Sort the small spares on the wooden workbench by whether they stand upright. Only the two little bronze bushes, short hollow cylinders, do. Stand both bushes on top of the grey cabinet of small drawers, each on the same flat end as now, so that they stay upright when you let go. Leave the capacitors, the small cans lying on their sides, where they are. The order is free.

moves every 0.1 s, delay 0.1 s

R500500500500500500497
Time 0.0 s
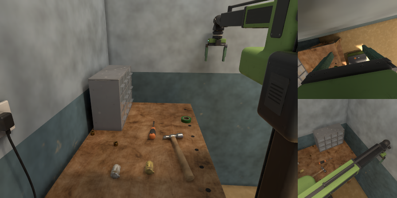C520 R616553588500600500600500494110e618486563

R493500496501499500500
R482500491502497500500
R467500483504494500497
R454499475505491500494
R446499470506490500500
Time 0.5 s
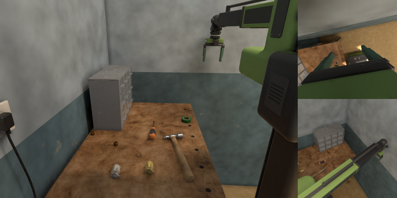C520 R609553584500600503600500498101e614486559

R442499467507489500500
R441498466507489501500
R441498465507488501494
R442498465507488502500
R442498464506488502500
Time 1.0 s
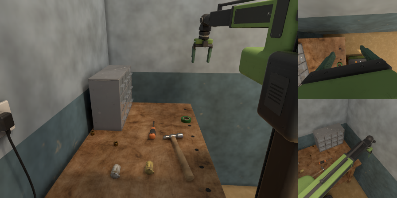C520 R585552570499599513599499515095e594486539

R443497462506488502500
R443497461506488502495
R443496461506487503500
R444496460506487503497
R444496460506487503500
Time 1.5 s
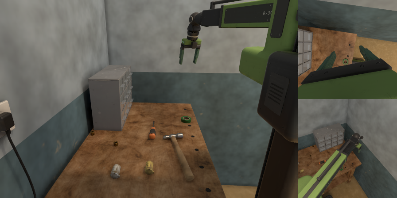C520 R560551553493597522595499532087e577486518

R445496458506487503497
R446496457506487504500
R447495457506487504497
R447495456506487504500
R447494455505487504497
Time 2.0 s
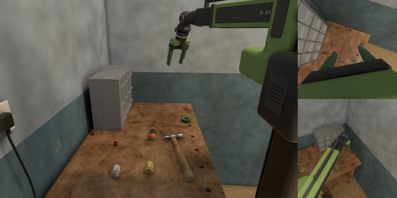C520 R536549535484594529587499550081e563486497

R447494454505487505500
R448493454505487505497
R449493453505486505500
R450493452505486505497
R451493451504486505500
